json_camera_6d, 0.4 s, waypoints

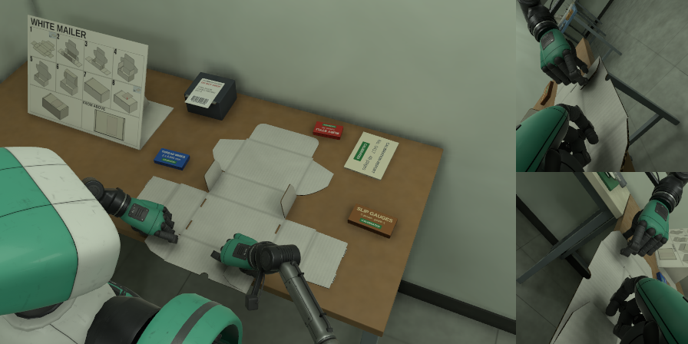R -48 227 1242, 4 42 91, -91 -36 21, 27, tips 16 18 106, 16 76 108, 6 44 74, -10 40 66, -21 39 60. L -236 166 1304, 28 49 83, -89 -18 41, 28, tips 17 -17 107, 16 -76 108, 6 -43 74, -10 -40 66, -22 -39 60. Base. Camera 1094, -6 -65 -76
{"right": {"position": [-0.048, 0.227, 1.242], "rotation": [-0.415, 0.835, -0.362, -0.909, -0.361, 0.209], "gripper": 0.027, "thumb": [0.016, 0.018, 0.106], "index": [0.016, 0.076, 0.108], "middle": [0.006, 0.044, 0.074], "ring": [-0.010, 0.040, 0.066], "little": [-0.021, 0.039, 0.060]}, "left": {"position": [-0.236, 0.166, 1.304], "rotation": [-0.350, 0.853, -0.386, -0.893, -0.180, 0.412], "gripper": 0.028, "thumb": [0.017, -0.017, 0.107], "index": [0.016, -0.076, 0.108], "middle": [0.006, -0.043, 0.074], "ring": [-0.010, -0.040, 0.066], "little": [-0.022, -0.039, 0.060]}, "base": [0.000, 0.000, 0.000]}

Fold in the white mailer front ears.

{"right": {"position": [-0.046, 0.230, 1.245], "rotation": [-0.415, 0.834, -0.363, -0.909, -0.362, 0.205], "gripper": 0.032, "thumb": [0.017, 0.013, 0.107], "index": [0.016, 0.076, 0.108], "middle": [0.006, 0.043, 0.075], "ring": [-0.010, 0.040, 0.066], "little": [-0.021, 0.039, 0.059]}, "left": {"position": [-0.233, 0.167, 1.305], "rotation": [-0.350, 0.853, -0.387, -0.893, -0.180, 0.412], "gripper": 0.028, "thumb": [0.017, -0.017, 0.107], "index": [0.016, -0.076, 0.107], "middle": [0.006, -0.044, 0.074], "ring": [-0.010, -0.040, 0.066], "little": [-0.021, -0.039, 0.060]}, "base": [0.000, 0.000, 0.000]}
